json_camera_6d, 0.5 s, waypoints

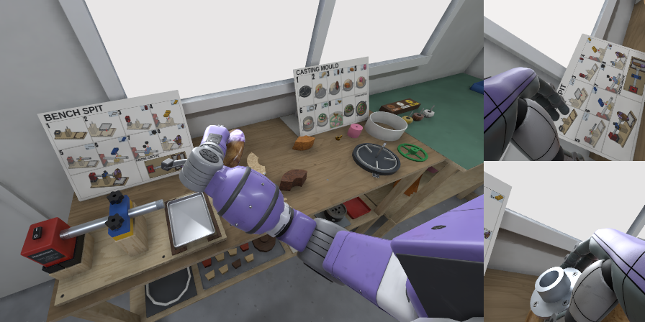R -82 -41 610, -3 23 97, 18 -96 23, 55, tips 15 12 124, 23 85 126, 6 78 126, -10 43 55. L -486 -1 357, -23 39 89, -35 82 -45, 53, tips 15 -13 124, 21 -81 126, 4 -81 125, -12 -81 122. Base. Head -22 45. Camera 595, 0 -70 -71
{"right": {"position": [-0.082, -0.041, 0.610], "rotation": [-0.983, -0.184, 0.014, 0.182, -0.955, 0.233], "gripper": 0.055, "thumb": [0.015, 0.012, 0.124], "index": [0.023, 0.085, 0.126], "middle": [0.006, 0.078, 0.126], "ring": [-0.010, 0.043, 0.055]}, "left": {"position": [-0.486, -0.001, 0.357], "rotation": [0.906, 0.419, 0.052, -0.354, 0.822, -0.446], "gripper": 0.053, "thumb": [0.015, -0.013, 0.124], "index": [0.021, -0.081, 0.126], "middle": [0.004, -0.081, 0.125], "ring": [-0.012, -0.081, 0.122]}, "base": [0.000, 0.000, 0.000], "head": [-0.377, 0.792]}

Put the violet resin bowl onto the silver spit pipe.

{"right": {"position": [-0.129, 0.027, 0.567], "rotation": [-0.987, 0.107, 0.119, -0.097, -0.991, 0.092], "gripper": 0.040, "thumb": [0.016, 0.042, 0.118], "index": [0.023, 0.072, 0.125], "middle": [0.006, 0.062, 0.121], "ring": [-0.010, 0.043, 0.055]}, "left": {"position": [-0.486, -0.001, 0.357], "rotation": [0.906, 0.419, 0.053, -0.355, 0.822, -0.445], "gripper": 0.053, "thumb": [0.015, -0.013, 0.124], "index": [0.021, -0.080, 0.126], "middle": [0.004, -0.081, 0.125], "ring": [-0.012, -0.081, 0.122]}, "base": [0.000, 0.000, 0.000], "head": [-0.376, 0.792]}
